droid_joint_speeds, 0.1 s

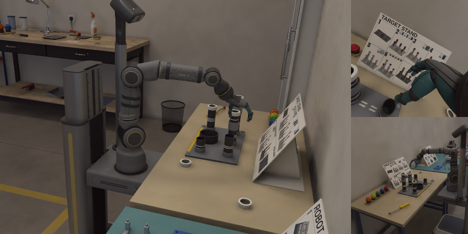R joints -39 -6 -26 99 1 44 24, 494 123 202, 6 32 -94, 99 -10 3, 64, tips 13 1 104, 18 78 105, 3 78 105. Torso joints 356. Base. Camera 596 -1254 701, -25 90 -36, 96 28 5

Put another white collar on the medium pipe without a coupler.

[0.26, 0.18, -0.33, -0.06, 0.29, 0.03, -0.60, 0.20, 0.000, 0.000, 0.000, 0.000, 0.000, 0.000, 0.000, 0.000, 0.000, 0.000, 0.000, 0.000, 0.00]
